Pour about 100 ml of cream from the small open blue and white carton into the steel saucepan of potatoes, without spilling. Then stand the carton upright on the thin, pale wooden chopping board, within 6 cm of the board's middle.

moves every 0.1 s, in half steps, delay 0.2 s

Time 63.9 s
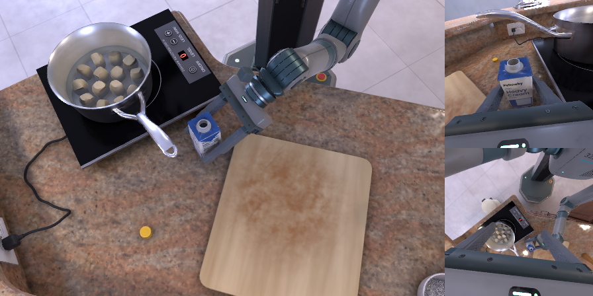C568 R469602414500600500597500475128e401575445 L480706334425550457450500587076e576718419

L503498503500500500496
hold
L503498503500500500496
L502498501
L502498501500500500496
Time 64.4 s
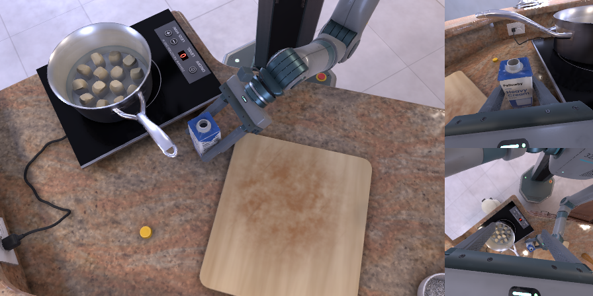C568 R469602414500600500597500475128e401575445 L480706334425550457450500587068e576718419

hold
L502498501500500500496
hold
L504498502500500500496
hold
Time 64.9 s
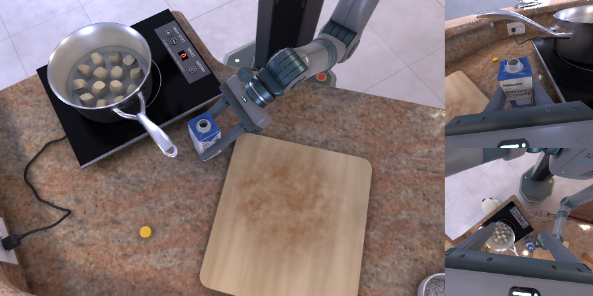C568 R469602414500600500597500475128e401575445 L480706334425550457450500587056e576718419

L504496502499500502496
hold
hold
hold
L502498501500500500505
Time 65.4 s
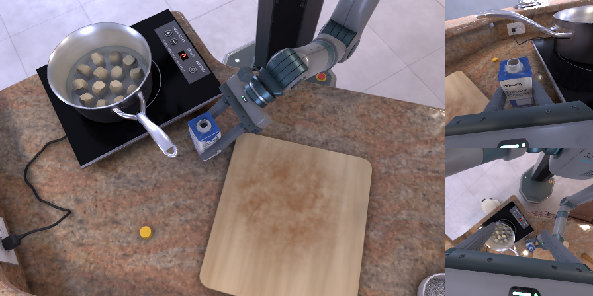C568 R469602414500600500597500475128e401575445 L480706334425550457450500587055e576718419

hold
L502492501
L503484503
L503468503
L503452503
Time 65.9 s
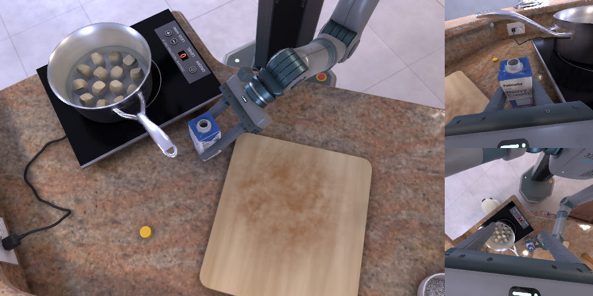C568 R469602415500600500597500475128e401575445 L480706333425550457450500587055e576718419

L502444501e487482470
L499448502
L499460502
L501476503
hold
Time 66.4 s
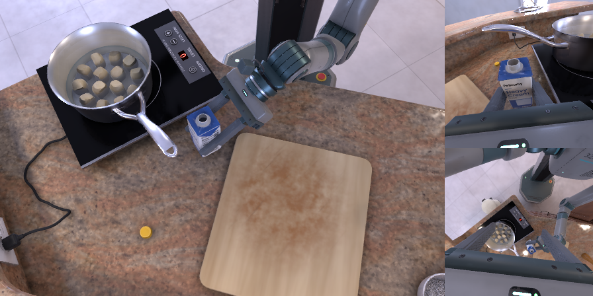C568 R469602415500600500597500475128e401575445 L480699334425550457450500587055e574716416

hold
hold
hold
hold
hold
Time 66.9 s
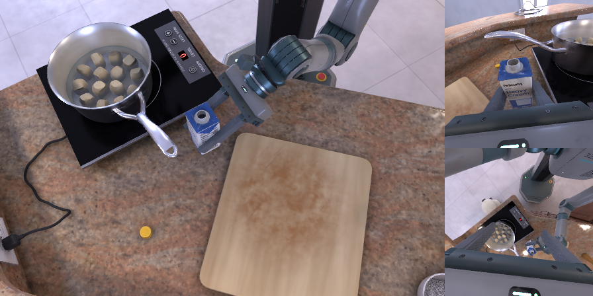C568 R469602414500600500597500475128e401575445 L480696334425550457450500587055e573715415

hold
hold
hold
hold
hold
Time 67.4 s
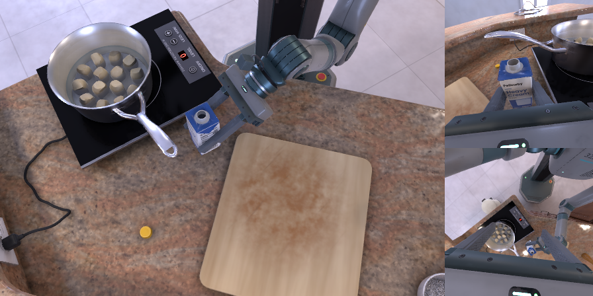C568 R469602414500600500597500475128e401575445 L480696334425550457450500587055e573715415

hold
hold
hold
hold
hold
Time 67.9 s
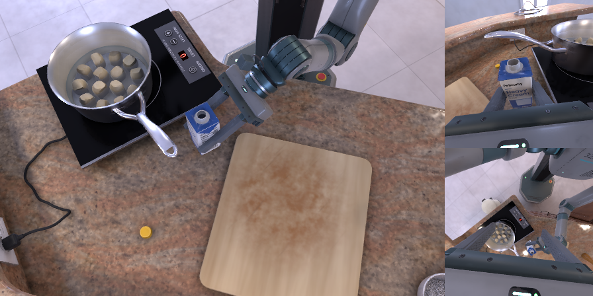C568 R469602414500600500597500475128e401575445 L480696334425550457450500587055e573715415

hold
hold
hold
hold
hold
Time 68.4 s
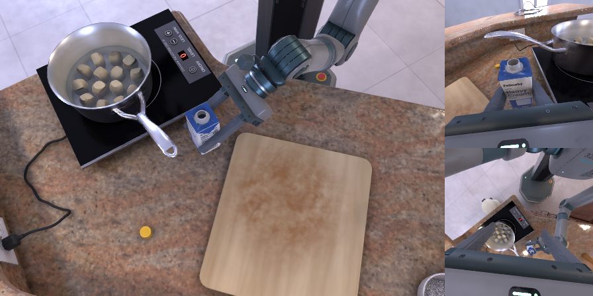C568 R469602414500600500597500475128e401575445 L480696334425550457450500587055e573715415

hold
hold
hold
L504484502
L504468502
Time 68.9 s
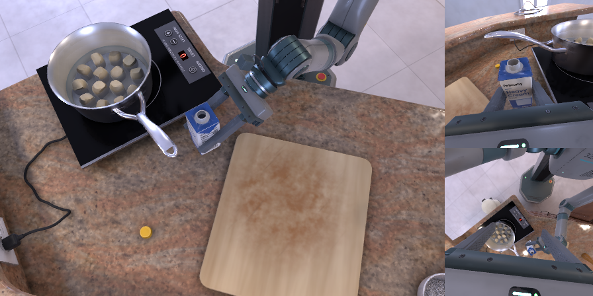C568 R469602414500600500597500475128e401575445 L480696334425550457450500587055e573715415

L501438503500502500500
L498412504e470466452
L494384508501510498500e465450430
L487366514501518498500e459434413
L470354524500530500500e452416403
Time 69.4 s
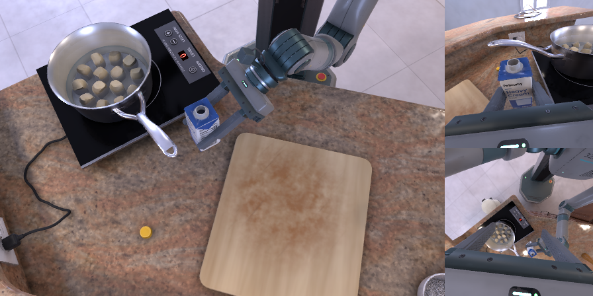C568 R469602414500600500597500475128e401575445 L480689334425550457451500587055e570713411

L452354536500540500500e448404403
L426372551498546499500e441404420
L404398561496548498500e437412440
L385430564486546498500e440428463
L376458555473540497500e448444480
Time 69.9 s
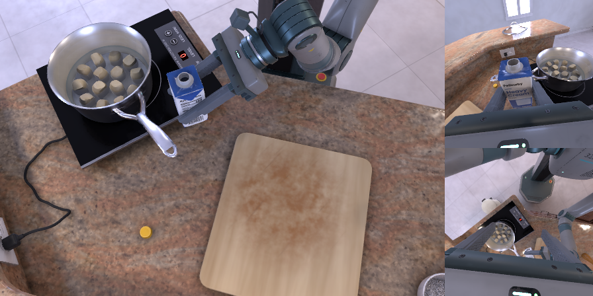C568 R469602414500600500597500475128e401574445 L473663338418551472468500595055e561698394

L372482549462532497500e469458482
L371502542455526498500e481468483
L367518541451518498500e477478497
L368526534448512499500e478480499
L393526521447508501500e492484492
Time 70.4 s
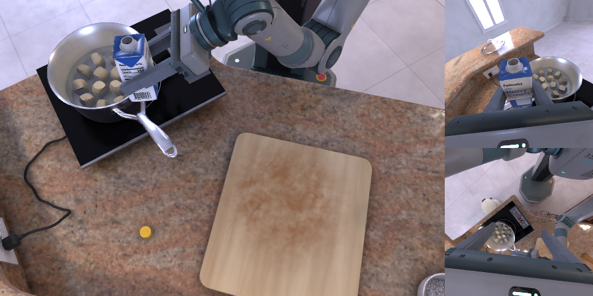C568 R468602415500600500597500475128e402575445 L448655348415550486494517598055e552686388

L429518504447504501500e506490487
L465510489449502502500e517498486
L489502480454500502500
L501498483464500502500
L504496486476500500500
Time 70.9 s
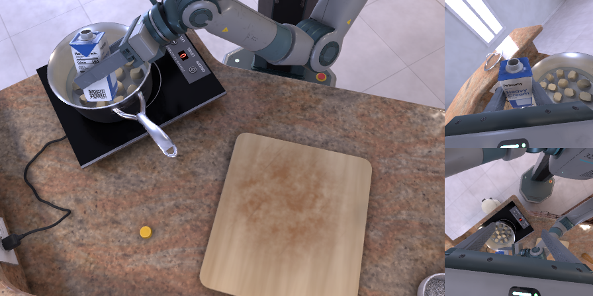C568 R468602415500600500597500475128e402574445 L428660352414544475500550587055e550683387

hold
L503496499494500499500
hold
L504496502497500501500
hold
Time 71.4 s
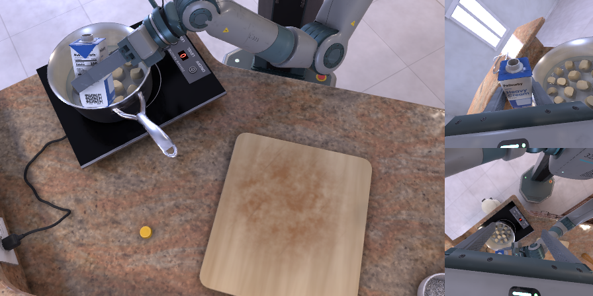C568 R469602414500600500597500475128e402574445 L428660349414539468500563577055e553684386

hold
L505494493488500502500
L507492483475500502500
L508492477462500501500
L507492475454500502500e527508488
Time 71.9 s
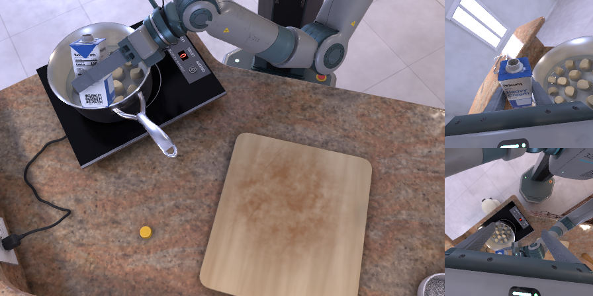C568 R469602414500600500597500475128e402574445 L428660348414538467500565576055e553684386

L506492476450500500500e527508488
L505490478445500500500e527508488
L503488482445500500500e524508491
L505486485445500500500e523508492
L503482488447500501500e519506495
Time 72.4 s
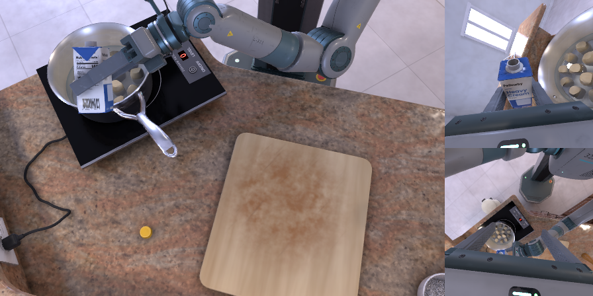C568 R469602414500600500597500475128e402574445 L428659343414527457500584554055e558686384

L504478491448500499500e518506495
L504478495454500500500e515504496
L503480497461500500500
L503482499471500501500
L504486500480500500500
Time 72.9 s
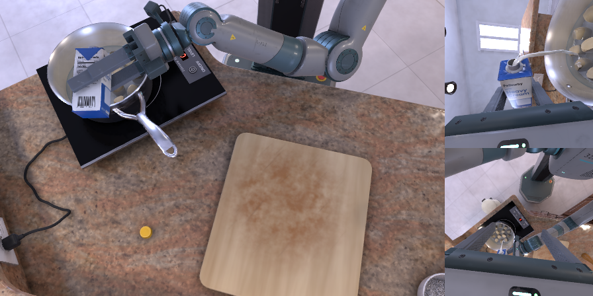C568 R469602414500600500597500475128e402575445 L428656340414510450500598521055e562688383

hold
L504494502494500499500
hold
hold
hold
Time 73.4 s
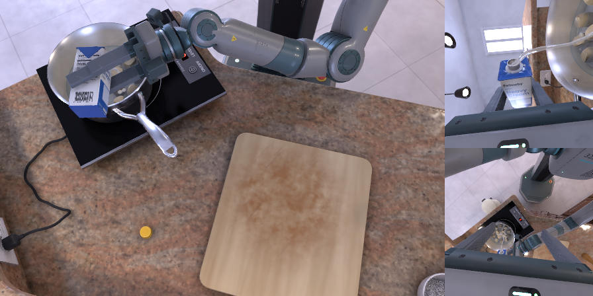C568 R469602414500600500597500475128e401574445 L429654340414503450500600507055e563688383

hold
hold
hold
hold
hold
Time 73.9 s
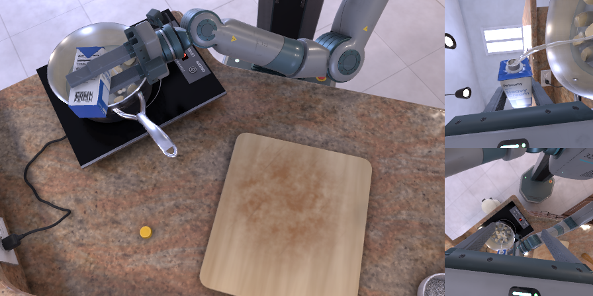C568 R469602414500600500597500475128e402574445 L428654340414503450500600506055e563688383

hold
hold
hold
hold
L504496502
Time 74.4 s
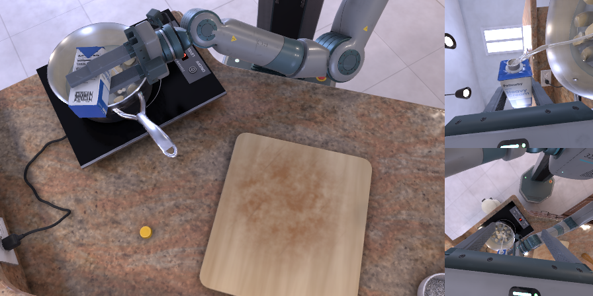C568 R469602414500600500597500475128e402574445 L428654340414503450500600506055e563688383

hold
hold
L504496502502500501500
L503502503514500502500
L502510505528500501500
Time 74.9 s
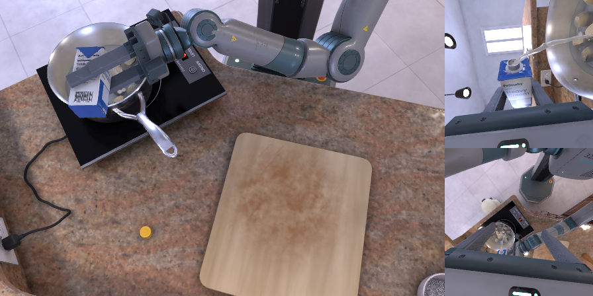C568 R469602414500600500597500475128e402574445 L428654340414503450500600506055e563688383

L503514508541500500500e487492501
L502516510546500500500e484488497
L503512512548500499500e483486499
L504510517548500499500e480488500
L503508519550500500500e479488504
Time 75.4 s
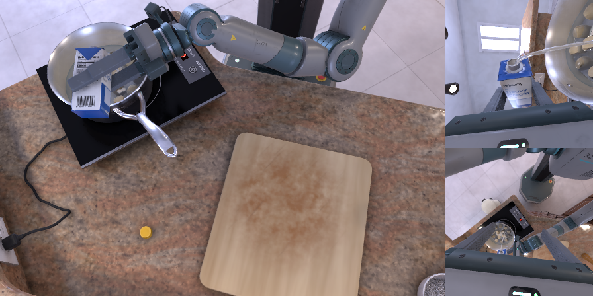C568 R469602414500600500597500475128e402574445 L428657341414512451499597524055e562688383

L504508521550500500500e477488503
L504504521548500501500e476488505
L503502523546500500500e478490506
L503498519532500501500
L503498512520500500500
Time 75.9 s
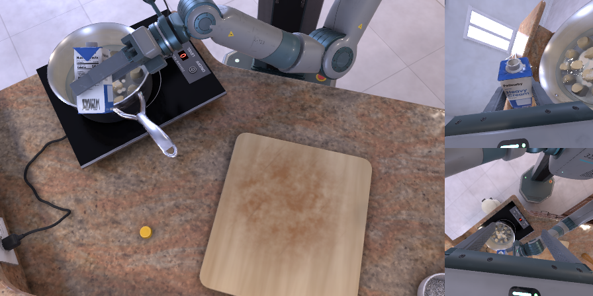C568 R469602414500600500597500475128e402574445 L428659344414528458500583555055e558686384

L504496506
hold
hold
hold
hold
